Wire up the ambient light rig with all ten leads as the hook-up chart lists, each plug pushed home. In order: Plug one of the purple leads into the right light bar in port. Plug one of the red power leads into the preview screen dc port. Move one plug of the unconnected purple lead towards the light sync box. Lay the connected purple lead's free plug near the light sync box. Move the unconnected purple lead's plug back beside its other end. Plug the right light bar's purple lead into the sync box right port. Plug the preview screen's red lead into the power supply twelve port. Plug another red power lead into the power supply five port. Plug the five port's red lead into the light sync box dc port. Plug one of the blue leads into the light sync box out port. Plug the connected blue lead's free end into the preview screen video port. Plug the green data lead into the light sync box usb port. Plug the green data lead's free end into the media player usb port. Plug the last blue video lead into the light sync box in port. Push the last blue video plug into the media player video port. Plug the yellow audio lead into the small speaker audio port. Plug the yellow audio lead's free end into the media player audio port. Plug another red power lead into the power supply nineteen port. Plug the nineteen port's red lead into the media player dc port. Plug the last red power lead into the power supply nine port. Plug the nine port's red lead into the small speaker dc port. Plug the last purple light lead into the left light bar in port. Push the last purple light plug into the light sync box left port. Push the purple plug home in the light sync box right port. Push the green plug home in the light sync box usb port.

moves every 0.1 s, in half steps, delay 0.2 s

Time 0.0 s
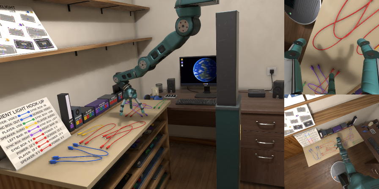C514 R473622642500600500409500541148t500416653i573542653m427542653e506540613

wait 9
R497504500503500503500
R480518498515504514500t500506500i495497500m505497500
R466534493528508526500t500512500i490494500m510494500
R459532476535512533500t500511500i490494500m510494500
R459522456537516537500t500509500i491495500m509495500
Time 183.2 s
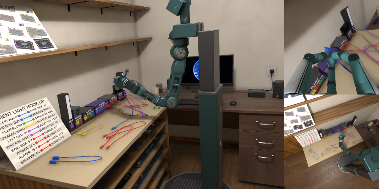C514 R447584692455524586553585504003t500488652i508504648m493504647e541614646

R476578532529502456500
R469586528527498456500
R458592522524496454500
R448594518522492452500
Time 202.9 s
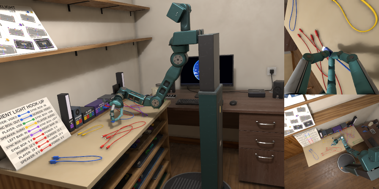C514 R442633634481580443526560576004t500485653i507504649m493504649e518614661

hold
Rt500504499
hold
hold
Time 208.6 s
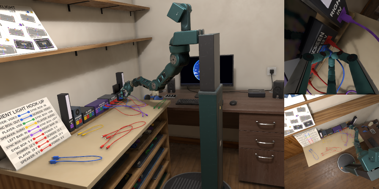C514 R447633779449583523577556469004t500484652i507504649m493504648e524594704

R496502502500500500500
Rt500506499
R496506502
Rt500507499
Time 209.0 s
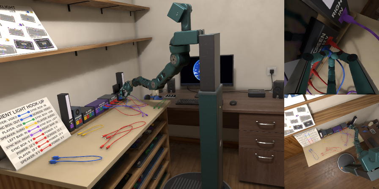C514 R446632779449583523577556469005t500483653i507504648m493504648e523593705

Rt500509497
R496506502t500510496
Rt500504498i495497497m506497497
Rt500494498i514508505m487507505
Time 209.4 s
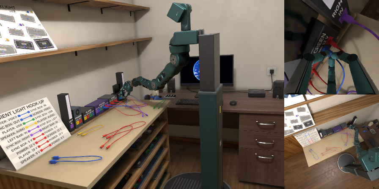C514 R446632779449583523577556469005t500484654i507504648m493504648e524593704

Rt500493498i516509505m485509505
Rt500492499i518510506m484509506
Rt500498500m494504502
R508490500i508505502m501499500
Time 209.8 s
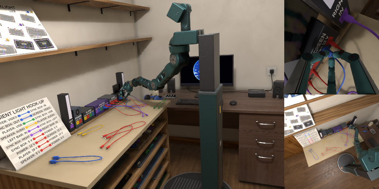C514 R445633779449583523577556469018t500481652i514508651m485508651e523593704

R517478496t500501501
R521468495i503502501m503498499
R524460492i499499499
R525458488i495497499
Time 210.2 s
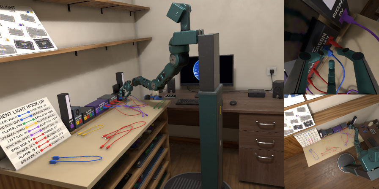C514 R446631779449583523577556469031t500479652i524514654m480511653e524594704

R523458483i494496499
R490452461503490503500i495497499
R442444433507478507500
R416442409509470508500
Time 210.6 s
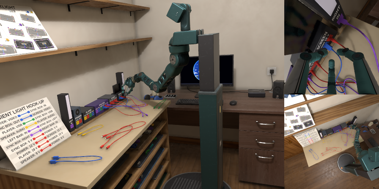C514 R452622776449583523577556469028t500479653i521512653m482511653e527598702

R412444397509468508500
R419444393509468511500
R429442391509468511500
R439442386507468510500
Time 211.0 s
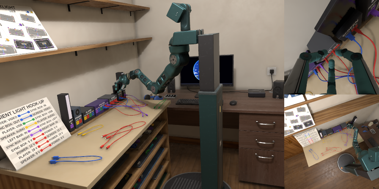C514 R437610758441579517578562487026t500479653i518511653m482511653e522599697

R444444381507466510500
R450450375507466510500
R457452373507466510500
R466454368507466510500
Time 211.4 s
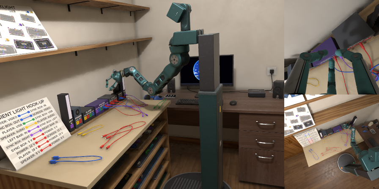C514 R422597733432573507573567510026t500479653i518510653m482511653e515600691

R473458364507464510500
R482464361507464510500
R490468360506464508500
R497470359507464507500
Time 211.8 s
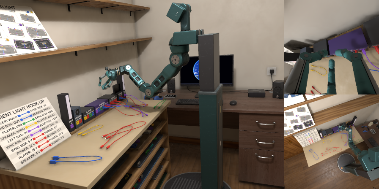C514 R414587704427568494563571532026t500479653i518510653m482511653e510601683

R504472357507462507500
R511478358506462505500
R518486359506462505500
R525490360506460505500
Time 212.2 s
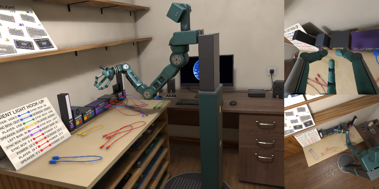C514 R414580673427565478547571552026t500479653i518510653m482511653e506602674

R533492361506460503500
R543496365506460503500
R551502368506458500500
R560508370506458500500
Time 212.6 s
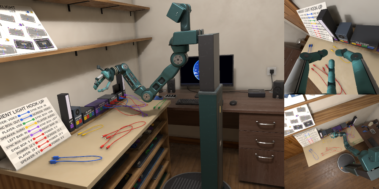C514 R419578641434564461528569566026t500479653i518510653m482511653e503603664

R565512370506458500500
R571518375506456497500
R577522381507454495500
R583526386507454495500
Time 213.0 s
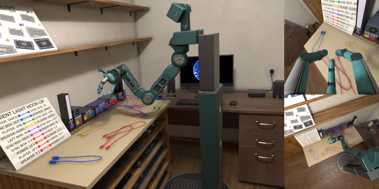C514 R432579612448566446505566575026t500479653i518510653m482511653e503605653

R588528390508454494500
R594532399508454491500
R600538407508452491500
R606542415508452491500
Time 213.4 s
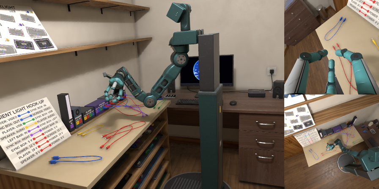C514 R451585587470571436482562577026t500479653i518510653m482511653e505607641

R611546420509450490500
R613548433509450487500
R615548443511448485500
R621548451512448487500
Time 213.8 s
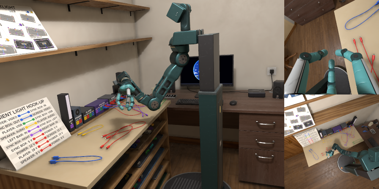C514 R474594568499576436459558570026t500479653i518510653m482511653e510609631

R626546458512446487500
R629544469514444485500
R629546481515444484500
R590534491511460488500
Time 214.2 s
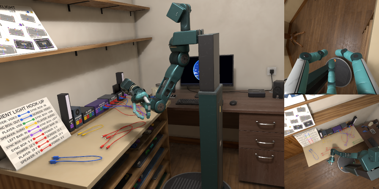C514 R502605557529580448439558555026t500479653i518510653m482511653e518611622

R537514499
R504500501500498497500
hold
hold
